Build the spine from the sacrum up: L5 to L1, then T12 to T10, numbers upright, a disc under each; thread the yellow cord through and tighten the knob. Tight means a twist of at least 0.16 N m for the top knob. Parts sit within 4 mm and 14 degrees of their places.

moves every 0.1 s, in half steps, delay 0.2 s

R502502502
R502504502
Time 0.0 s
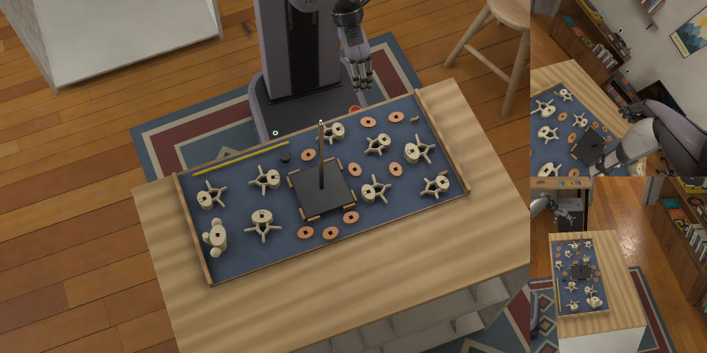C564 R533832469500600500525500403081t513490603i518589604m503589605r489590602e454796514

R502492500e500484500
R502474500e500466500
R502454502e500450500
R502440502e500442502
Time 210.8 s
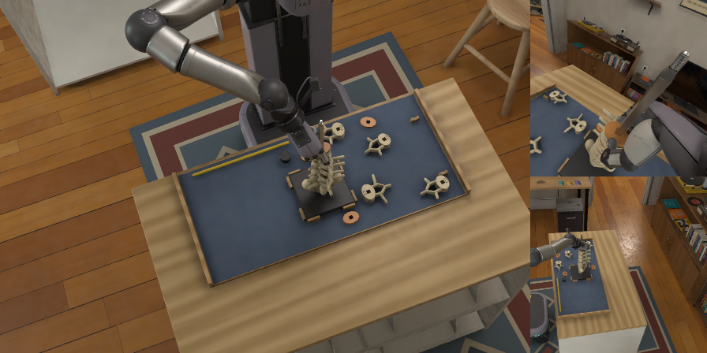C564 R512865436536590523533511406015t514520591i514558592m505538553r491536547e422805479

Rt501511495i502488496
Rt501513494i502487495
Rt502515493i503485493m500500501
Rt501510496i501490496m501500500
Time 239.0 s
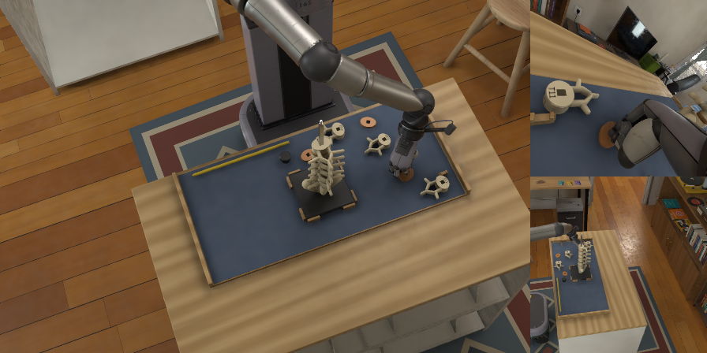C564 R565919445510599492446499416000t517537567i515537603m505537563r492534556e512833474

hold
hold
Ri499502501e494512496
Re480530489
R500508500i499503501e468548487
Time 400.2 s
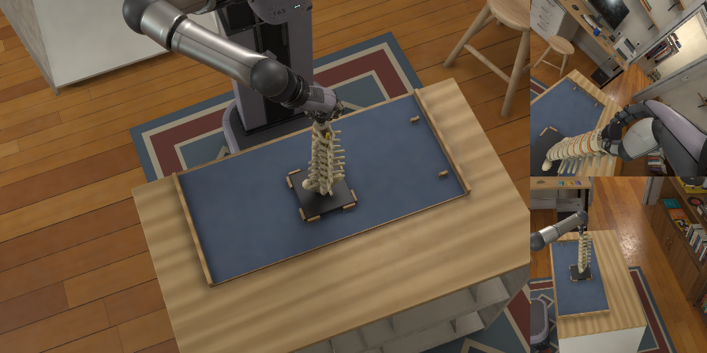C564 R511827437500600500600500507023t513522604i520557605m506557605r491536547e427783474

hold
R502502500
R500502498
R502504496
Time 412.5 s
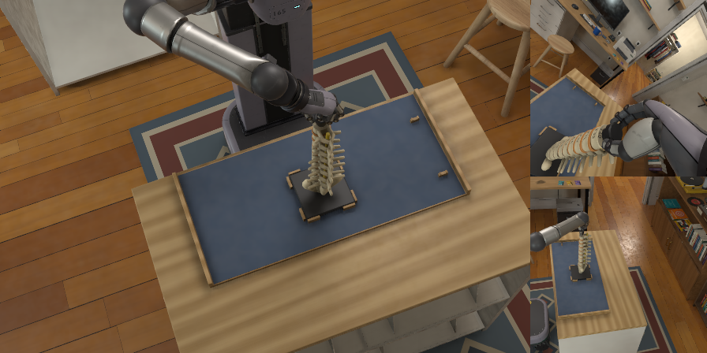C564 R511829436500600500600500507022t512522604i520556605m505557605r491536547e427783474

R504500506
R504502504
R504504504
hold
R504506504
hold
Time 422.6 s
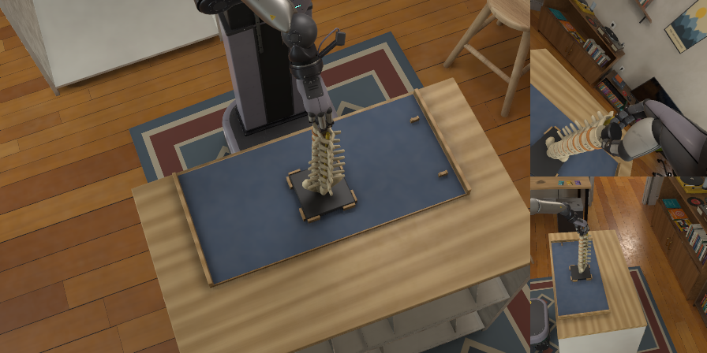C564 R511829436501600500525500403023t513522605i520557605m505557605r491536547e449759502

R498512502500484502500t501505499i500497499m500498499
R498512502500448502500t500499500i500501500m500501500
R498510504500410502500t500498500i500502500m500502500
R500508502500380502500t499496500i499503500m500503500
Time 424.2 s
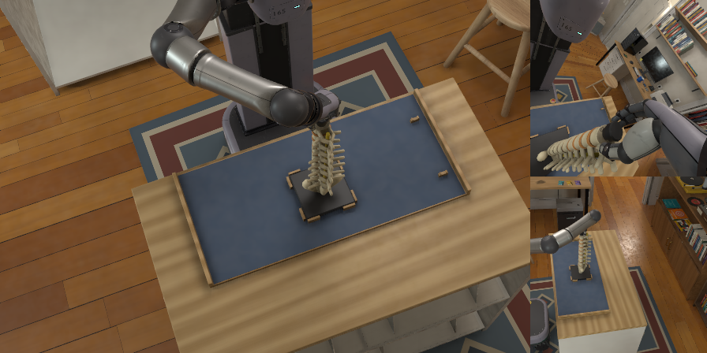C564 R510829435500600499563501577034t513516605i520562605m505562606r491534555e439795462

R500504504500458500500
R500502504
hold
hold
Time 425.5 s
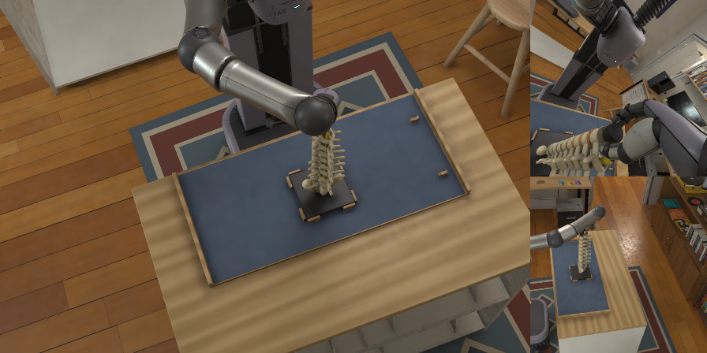C564 R510829436501600500526500597034t513516605i520562605m506562605r491534555e452797459

R502506502498502502500t500506500i500495500m500494500
R502504504498506502500
R504502504500510502500t500505500i500495500m500494500
R504502502500520500500t500505499m499496499
R504502500500556500500t502519494i499492498m499491496r500500498e454496505
R502502502500594500500t503530488i498487495m499486493
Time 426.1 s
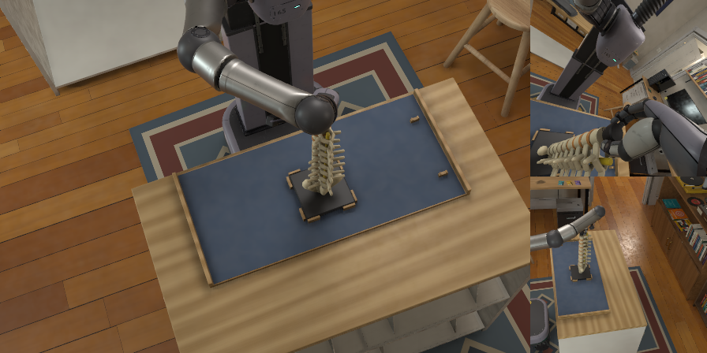C564 R510829436500600499528501596026t513520605i520558605m506559606r491534555e451797459

R502502504500626500500t502522492i498490496m500489495r500500497
R502502504500640500500t502522492i498489496m500488495
R502502504500646498500t502523491i498487496m500487495r500500498e390466553
R502500504500648498500t502526490i498486496r500500498
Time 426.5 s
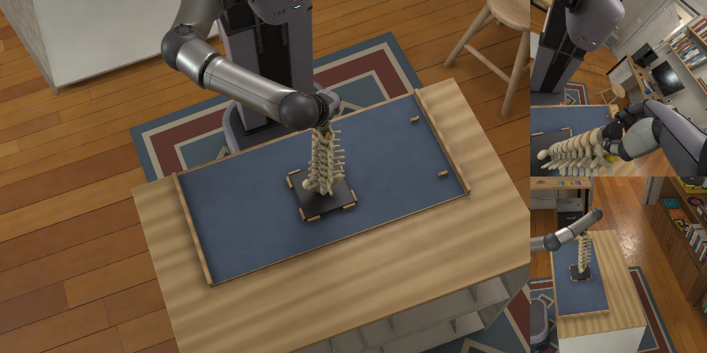C564 R510829435499600499564501577022t513523604i520557605m505558605r491534553e441795461

R502500504500648496500t502525491i498487497r500500498
R502500504500648496500r500501498
R502502504500648496500t502524491i499488496r500501498
R504502504500648498500t502522492i499489497m499488496r500501498e549374614
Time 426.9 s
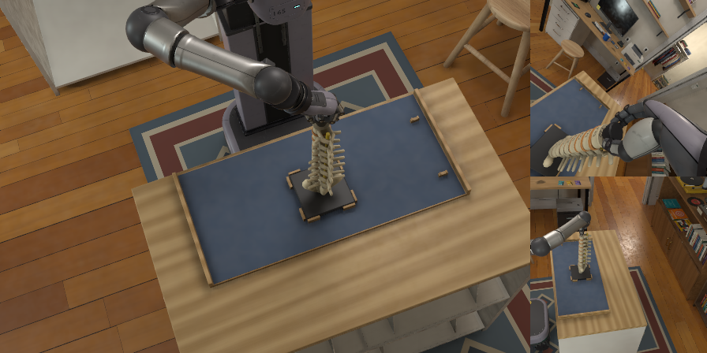C564 R510829436498600500600502507022t513522604i520557605m506558605r491534551e426789470

R504502504500648498500t503521493i499490497m499489496r500501498
R502500502498646500500t504520493i498491497e626386626
R502500500496636500500i498492498m500489496r500501499e621422594
R502500500496618500500t506519494r500501499e595460551
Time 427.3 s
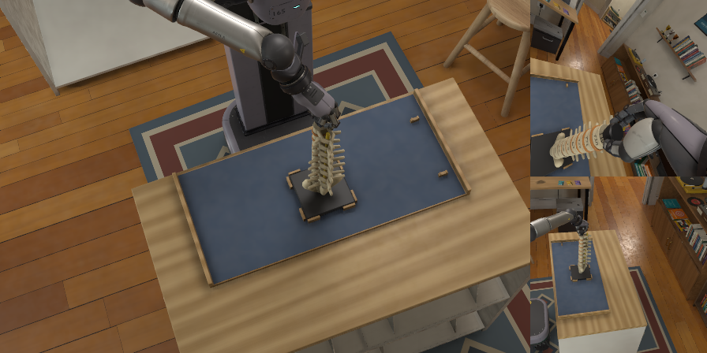C564 R511829436499600502574502433022t510522604i520556605m505558605r491535548e430770486

R500500500496582500500
Ri499490497
hold
Rt501513496i499493498m500493497
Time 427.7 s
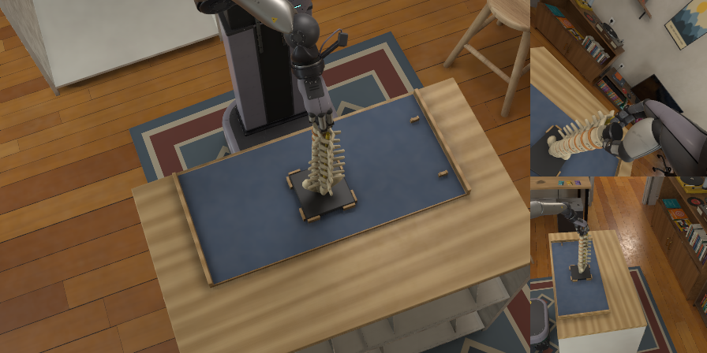C564 R511829436500600501517501402023t512522604i520557605m505558605r491536547e446761498

hold
Rt501513497i498494499m500494498
hold
Rt502516496i499493498m500493497
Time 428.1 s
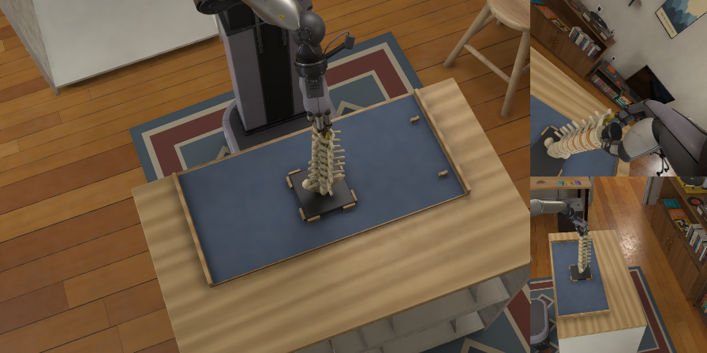C564 R511829436500600501509501400024t513521604i520557605m505558605r491536547e448760498

R502500504
R504498504t502514496
hold
Rt502515495
Rt502518495i498491498m499491497
Rt502520493i498490497m499490496
Rt503522493i498489497m499489496
R502498502t503520493i499490497m500490496
R502498502500498500500t502511497i499495498m500494498e488504494
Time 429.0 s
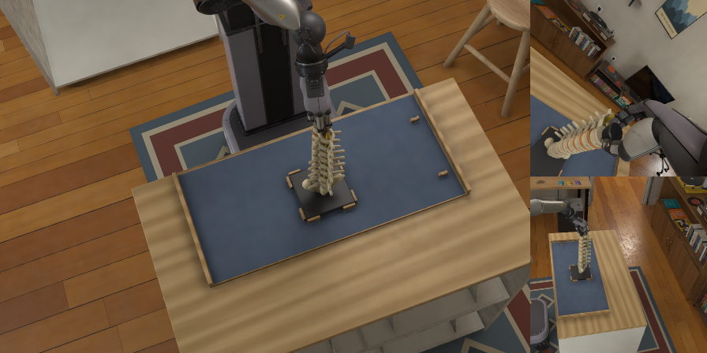C564 R511829436500600501509500400023t512522604i520557605m505558605r491536547e449760498

R500496502500494500500t500502500i500499500m500499500e478506487
R500496502500476500500t500499500i500501500m500501500e451520466
R500494504500442500500t500498500i500503500m500503500e406546437
R498498502500408500500t500497500i500504500m500504500
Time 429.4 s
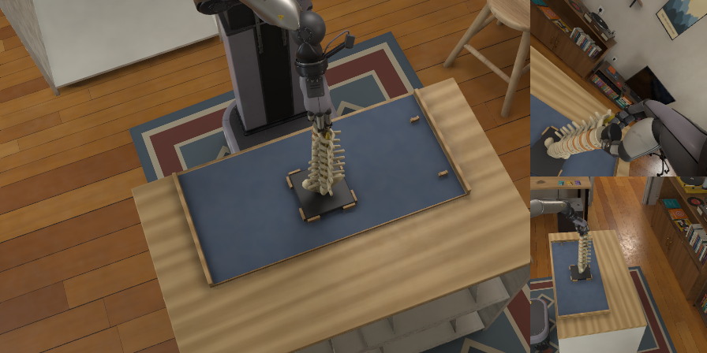C564 R511828436500600501511501401025t512520605i520558605m504558606r491536547e447761498

R496502500500386500500t500497500
R494504498498378500500e394602419
R496504498498374500500t500498500r500499504
R498506498498374498500m501500499r500498505
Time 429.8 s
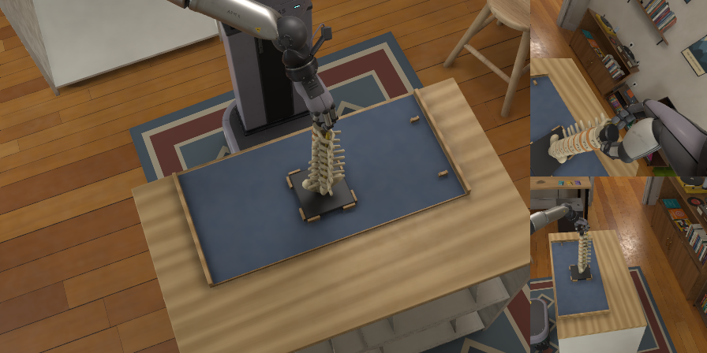C564 R511826436499600501556501417032t512518605i520562605m505562606r491536547e432769487

R498504498498372498500r501498506
R500504498498376498500t501500500r500499504
R500506500500386498500r500499504
R502508500500408498500
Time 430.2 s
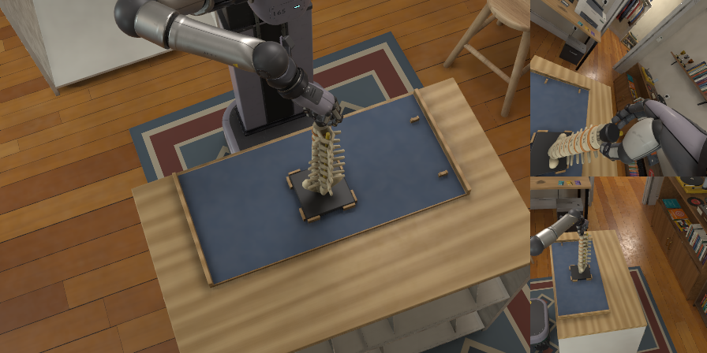C564 R510827436499600500596501472033t512517605i520562605m505562605r492534552e422785475

R502506502500440498500
hold
hold
hold
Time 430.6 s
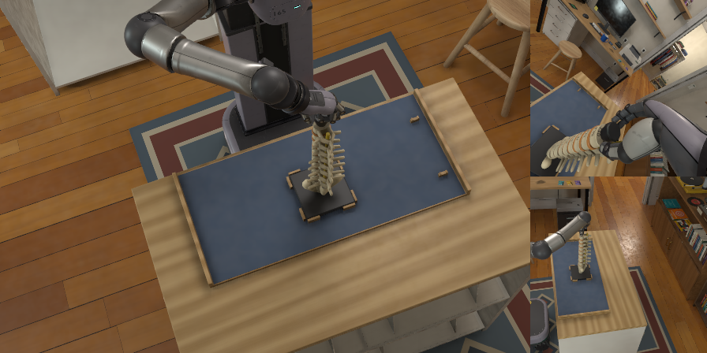C564 R510828435500600500598500518033t513517605i520562605m505562605r491533555e425793467

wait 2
R504504502500502500500t500505500i500495500m500496500
R504504502500506500500
R504504504500510500500t500505500i500495500m500496500
R502504504498520500500t500501500i500499500m499500500
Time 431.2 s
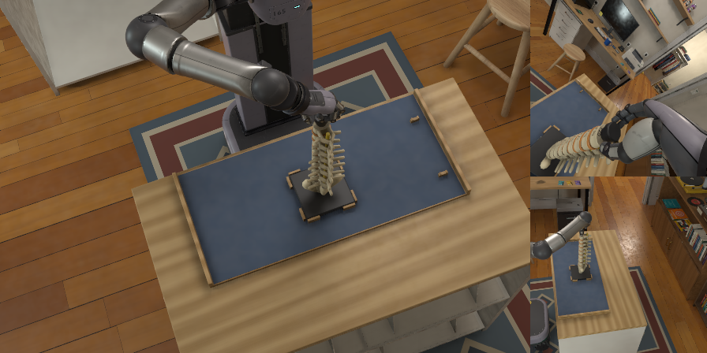C564 R510828436500600500598500521032t513517605i520561605m505562605r491533555e426794467

R500502502498554502500t501515496i499493498m500494498r500501499
R500502502500594502500t503529488i498486495m499487495r500500497
R502502504500624500500t505536482i498481493m499482492e482426565
R504500504500638498500t505533484m499484493r500500498
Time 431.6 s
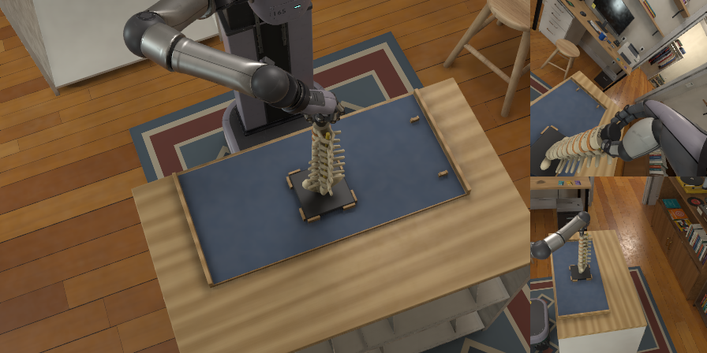C564 R510828436500600500600500510025t512521604i520558605m505559605r491534555e424792468

R506500504498642498500t505533484i498480493m500483493r500500498
R504500502498644498500t505531486i497481494m501484494r500500498e571388586
R504500500498646498500t504529488i497483495m501485495r500500498e586414565
R504500500498646498500t505526489i497485495m500487495r500500498e603432549
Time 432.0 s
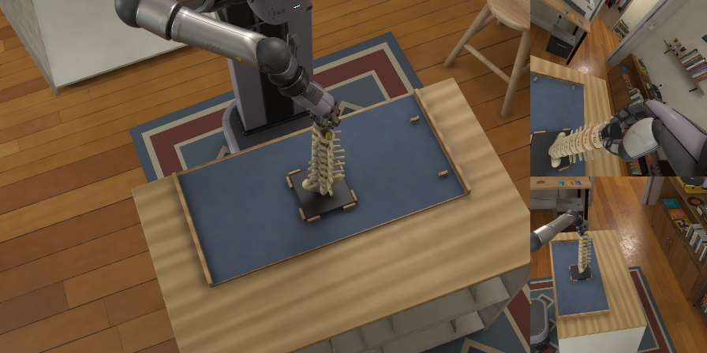C564 R510828436498600501582502443021t512524604i521558605m504558604r491534552e424779479

R502500500498646500500t505522491i498487496m499489496r500501498
R502500498496648500500t505520493i498489497m499490497r500501498e641456540
R502500498496648502500t504518494i498490497m500492497r500501498
R502500500498646502500
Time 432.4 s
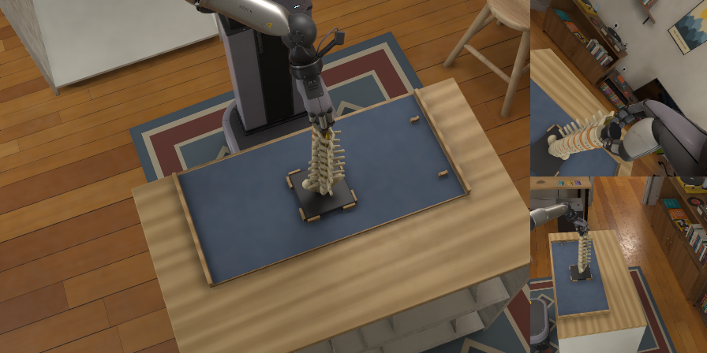C564 R511828436500600502518502402022t512523604i521557605m505558605r491534550e439766489

R502502500498646502500r500501499e636512504
R502502500498644500500r500501499
R502502502498632500500t503521493
R502504502498614502500e581542474
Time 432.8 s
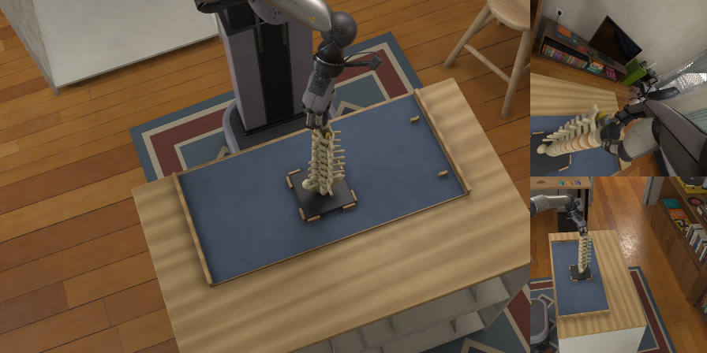C564 R511828436500600501441501419023t513522604i521557605m506557605r491535548e462763493

R502504504500576502500t504522492i498489497m499491497
R500502502500542500500
hold
R500502502500506500500
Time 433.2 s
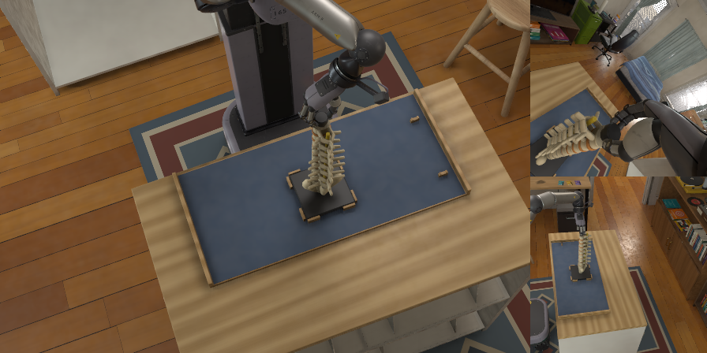C564 R511828436500600500404500471023t512522604i521557605m505558605r491536547e476769490

hold
Rt505521493
Rt503516496i498491498m500493498
R498504502500494500500t501506499i499497499m500498499
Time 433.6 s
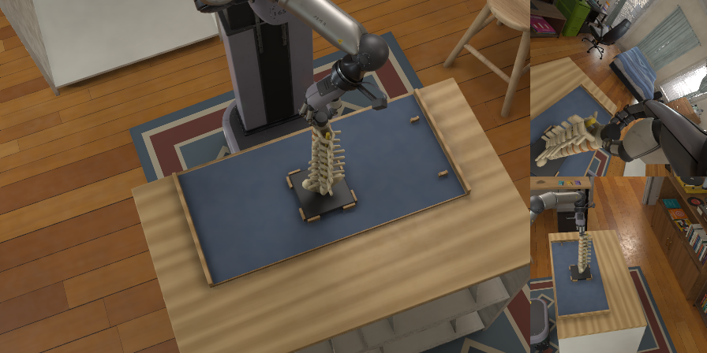C564 R511828436500600500402500479023t512522604i520557605m505557605r491536547e478770489

R498504502500482500500t500499500i500501500m500501500
R498502502500442500500t500498500i500502500m500502500
R498500504500398500500t500497500i500503500m500504500e427460528
R498500504500364500500i500504500m500504500
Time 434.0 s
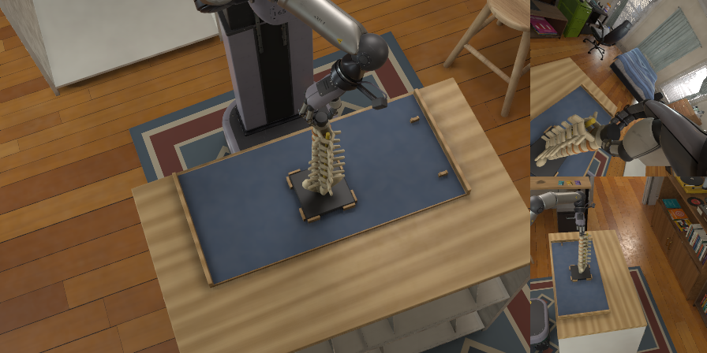C564 R511828436500600500403500476025t513521605i520558605m505558605r491536547e477769489

R498502506500348500500t499498499i500502500m500502500e367464516
R498506506500342500500
R500508504500342500500e340506481
R502508504500342498500t500499500r500499502e335534465
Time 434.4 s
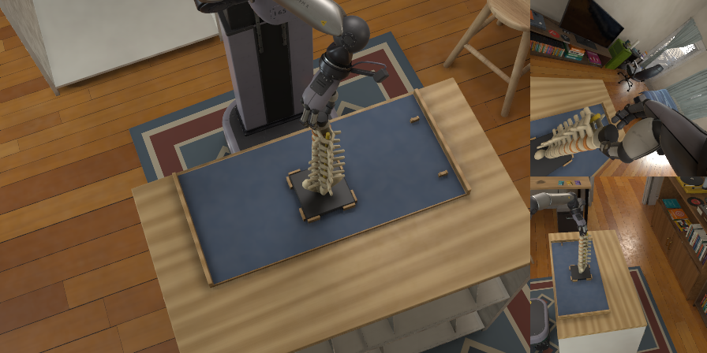C564 R510827436500600501435500424032t513517605i520562605m505562605r491536547e464763493

R502506504500342498500r500499504e338562447
R500506502500344498500r500498505
R500506502498346498500m501500500r500499505
R500508498498358498500
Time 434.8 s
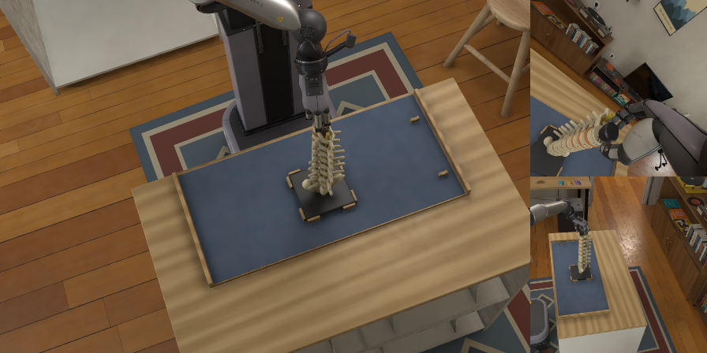C564 R510827436499600501517502401033t512516604i520562605m505562605r491535549e439766489

R500512498496376498500e440602432
R500508498498412498500
R500504500498450498500r500500501
R500502500
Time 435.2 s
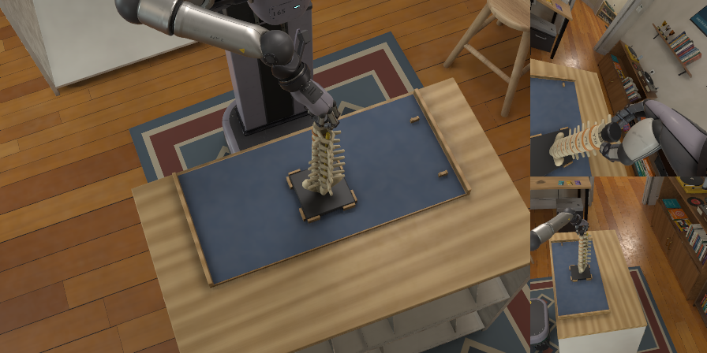C564 R510828436499600501582501443033t512516604i520562605m505562605r491534554e423782477

Rr500500501
Rr500500501
hold
Rt500502500i500496500m500497500
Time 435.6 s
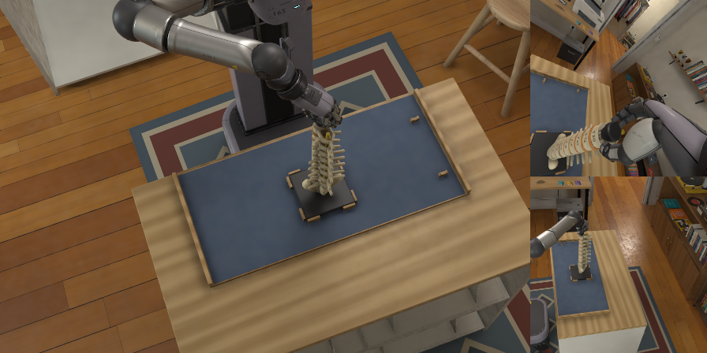C564 R510828436500600500593500462033t512516604i520562605m506562605r491534554e421787474

R502502502500502500500t500504500i500495500m500495500
R504500502500506500500i500499500m500495500
R502500504500510500500t500504501m500501500
R502500504500518500500
R502500504500552502500t500504501
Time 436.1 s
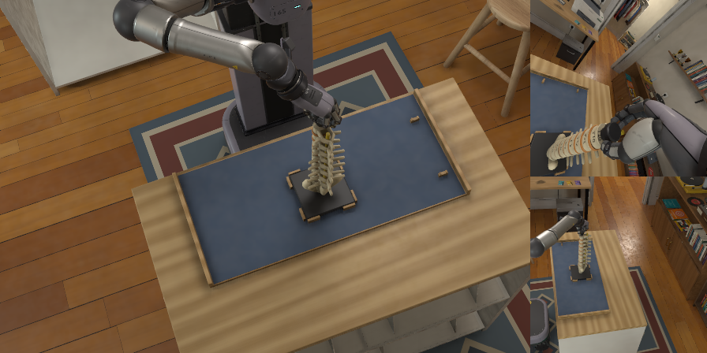C564 R510828436500600500592500461028t512519604i520560606m506559606r491534555e421787474

R504502502500592502500t501506499i499495499m500495499
R504502504500626502500t502520493i498488497m499487496r500500498e570396570
R504502502498646500500t504527489i498484496m499484495
R502500502496654500500t504527488m499485494r500500497e628404576
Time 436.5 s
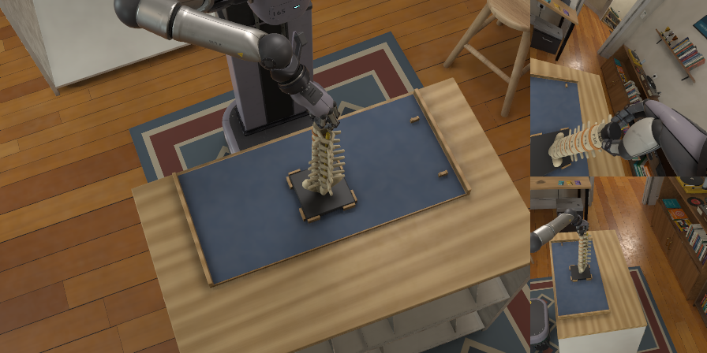C564 R510828436499600501576502435025t512522605i520560605m506560605r491534555e423781478

R502500500496658500500t505530487i498483495m500483494
R502500498496660500500t505529487m500484494r500500498
R502500496496660500500t504527488i498484495m500485494r500500498e659478533
R502500498496658502500t504525490i498487496m499487495r500500498
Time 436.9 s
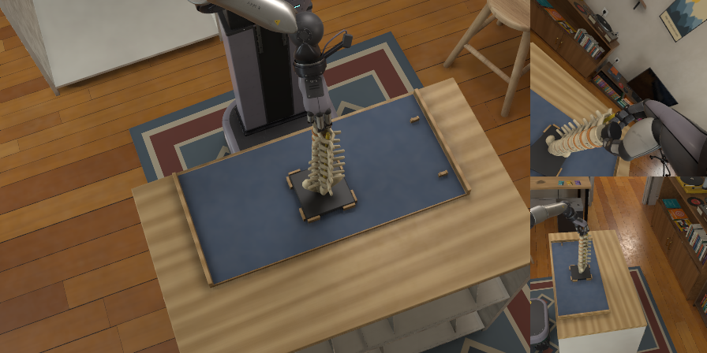C564 R511829436500600502503502400022t512523604i520558605m505558605r491534552e441766489

R502502498498658502500t503522492i499489497m499490496r500500498e640524492
R502502500498656502500t503520494i499491498m499491497r500501498
R502504502498656502500t503518494i499492498m500492497r500501498e607556461
R502504502500644502500t503517495i498493498m500493497r500501498
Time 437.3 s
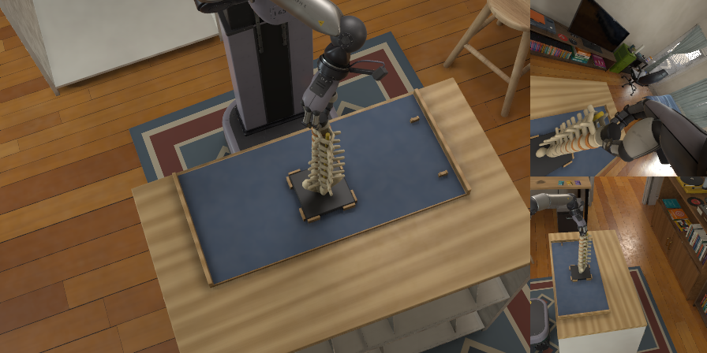C564 R511828436500600501425501434022t512522604i520557605m505557605r491534550e465764493

R500504502500628500500t504515496m500493498
R500504502500592500500r500501499
Rt504518495m500492497r500501499
R500504502500524500500t504519494i499492498
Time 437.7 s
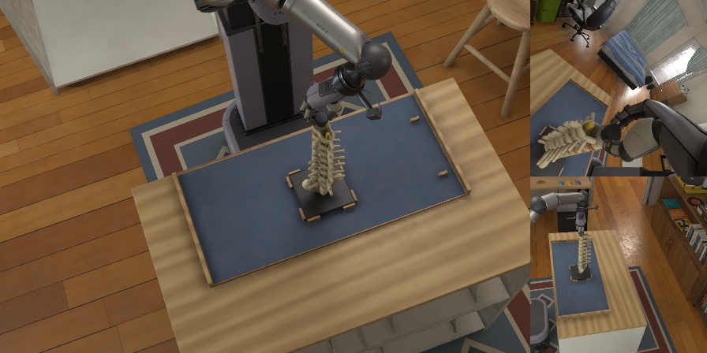C564 R511828436500600500400500505023t511522604i520557605m505558605r491535548e480772487

hold
Rt503514496i499493498m500494497
Rt503513497
Rt503514496
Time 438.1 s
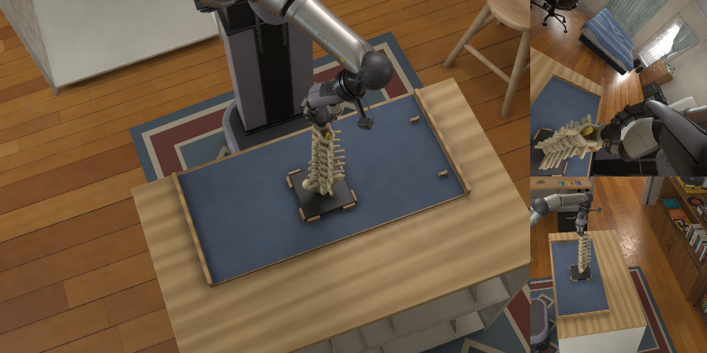C564 R511828436500600500402500521023t512522604i520558605m505558605r491536547e483776485

Rt503515496m500493498
R500504502500498500500t502509498i500496499m500496499
R498502502500492500500t500502500i500499500m500499500
R498500502500474500500t500499500i500501500m500501500
R498498504500436500500t500498500i500503500m500503500e473468525
R500498504500398500500t500497500i500504500m500504500
R498500506500374500500m500504500
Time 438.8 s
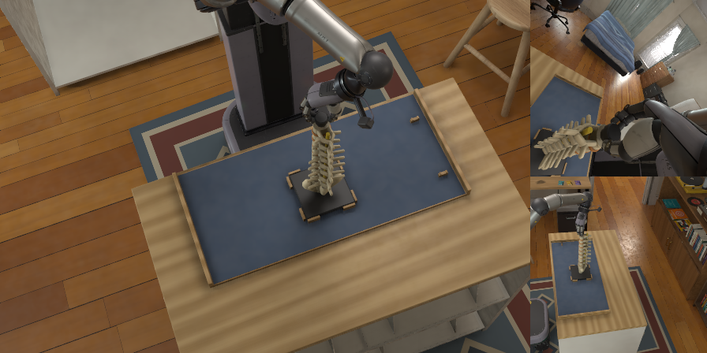C564 R511828436500600500401500517026t511520605i520558605m505558606r491536547e482775485

R498502506500362500500t500498500i500501500m500501500e415444543
R498502506500358500500t500498500r500500501
R500504504498358500500e381464518
R502506504498358500500r500499503
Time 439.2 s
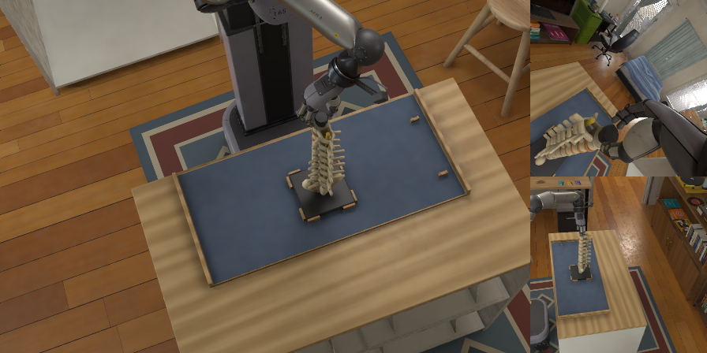C564 R510827436500600501409501458033t512517605i520562605m505563606r491536547e474767492

R502506504498358500500t501500500r500498505e358498486
R502506504500358500500m501500500r500498506e345528457
R502506502500358500500
R500506500500358500500r500500503e354574438
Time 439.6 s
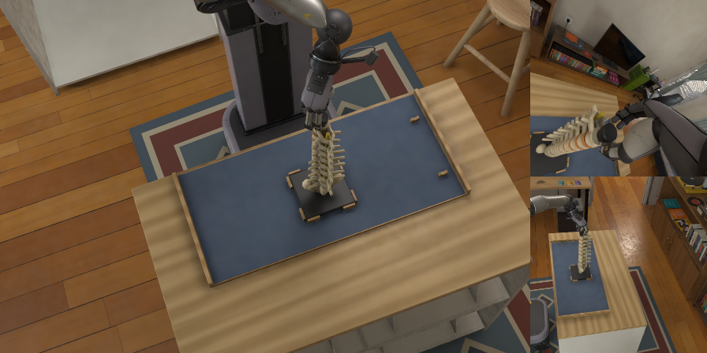C564 R510827436500600500465500406033t512516605i520562605m505562606r491535550e454762493

R500506500498360498500
R500508502498360498500
R500508500498364498500r500500501
R500510498498376498500
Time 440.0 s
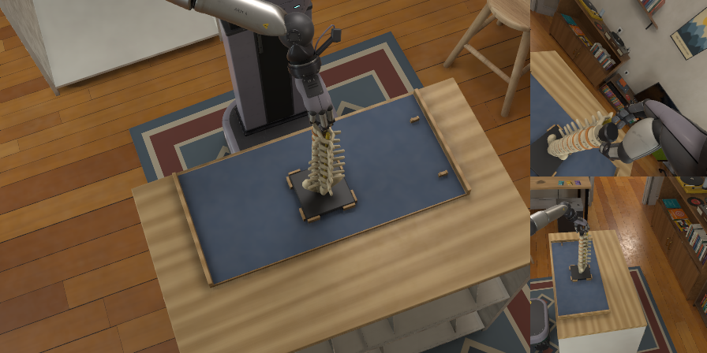C564 R510827436499600501542501409033t512516605i520562605m506562606r491534555e431772484

R500504498498398498500
R500504498498434498500
hold
hold
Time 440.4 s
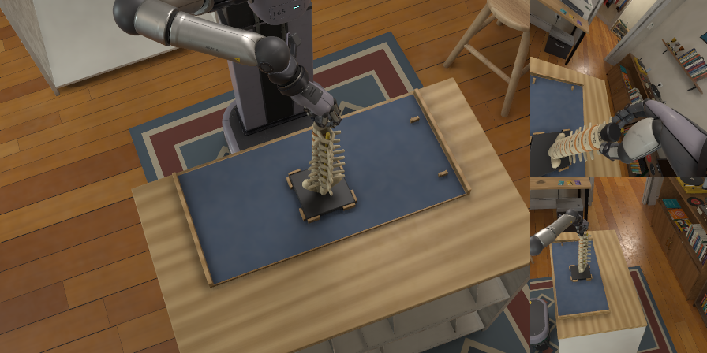C564 R510828436499600500590501456033t512516605i520562605m506562606r491534555e421786475

hold
hold
hold
R504502504500502500500t500506500i500495500m500494500
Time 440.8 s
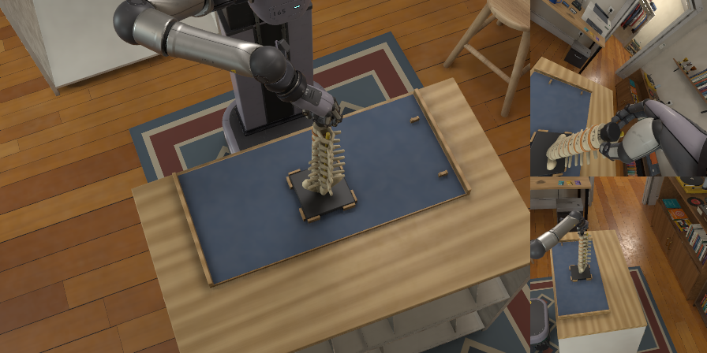C564 R510828436500600500595500470033t512516605i520562605m506562606r491534555e421789473

R504502504500506500500
R506502504500510502500t500506500i500499500m500497500
R504504504500520502500t500504499i499498500m500497499
R504502504500556502500t502515496i499493498m499492497r500500498
R504502504500596502500t503525491i498487497m499487495e528424551
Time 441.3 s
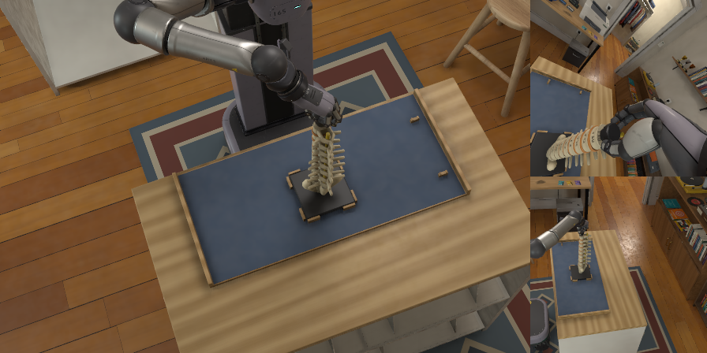C564 R510828436500600500594500467026t512520605i520560606m506559606r491534555e421788473

R506500506500628502500t503520493i499490497m499490496r500500497
R506500506498646500500t503522492i499490497m500489496
R504500504496654500500t505524491i499488496m500487495r500500498e622394582
R502500502496658500500t506526490i498487496m500486494r500500498
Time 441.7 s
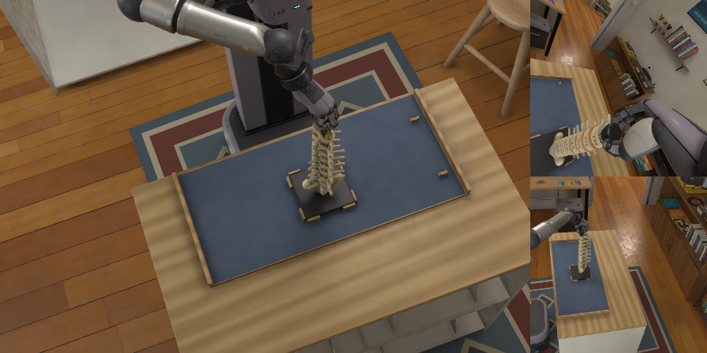C564 R511828436498600502567502426023t511523604i520558605m505558605r491534553e425779479

R502500500496660500500t506525490r500500498
R502500502496660500500t506524491i498488497m500486495r500500498e659470539
R502500502496660502500m500487496r500501498
R502500502498658502500e644518500
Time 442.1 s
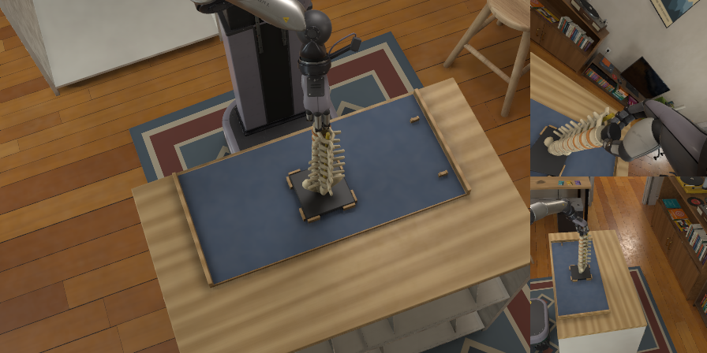C564 R511828436500600502488502401023t512523604i520558605m505558605r491534551e445764491

R502502502498658502500t503523491m499488495r500501498
R502502502498656502500t503522492i499490497m499490495r500501498e615552467
R502502502498644502500t503520493i499491497m500491496
R502504502500626502500t503519494r500501499
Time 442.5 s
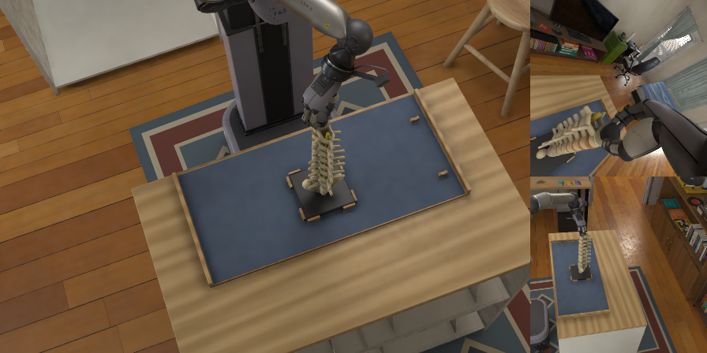C564 R511828436501600501416501446023t513522604i520558605m505557605r491535548e469765493

R502504504500588502500
hold
R502504504500520500500t503520493m500490496
Rt503522492i498489497m499489496
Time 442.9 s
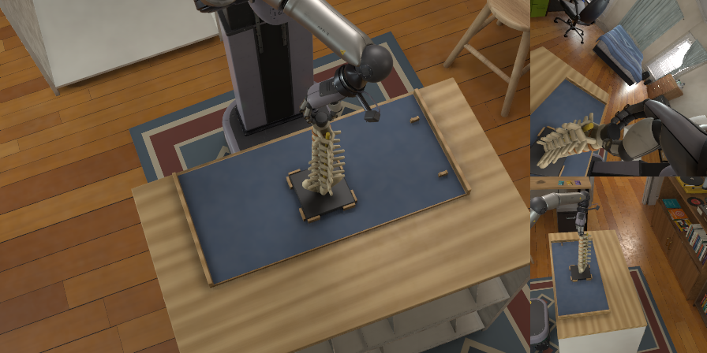C564 R511828436500600501400500508023t512523604i520558605m505558605r491536547e482773487

Rt503523492
Rt503524491i498488496m499488495
hold
hold
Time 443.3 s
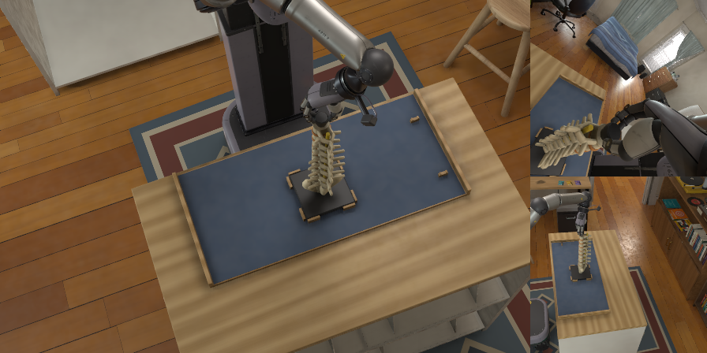C564 R511828436500600501401500513023t512523604i520558605m504558605r491536547e483774486

R500502504500494500500t502513496i499493499m500493498
R498504504500482500500t500501500i500499500m500499500
R498500504498444500500t500499500i500501500m500502500e471472521
R498498504498402500500t499498500i500503500m500503500
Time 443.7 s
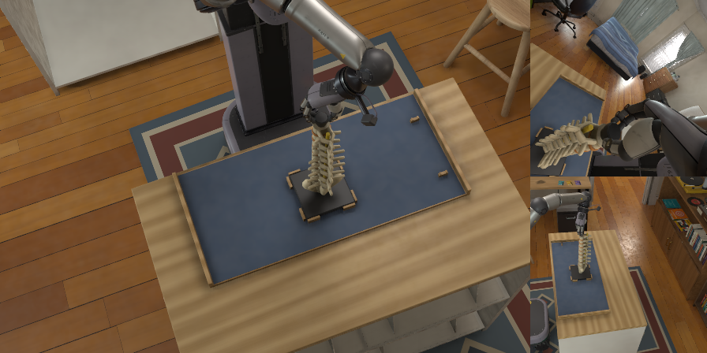C564 R511828436500600501401500511023t513522604i520559605m504558605r491536547e483774486

R498500502498370500500t499497500i500504500m500504500e423442544
R498502504500354500500i500503500
R498502506500348500500i500499500m500501500e383452528
R500504504500348500500i500498500
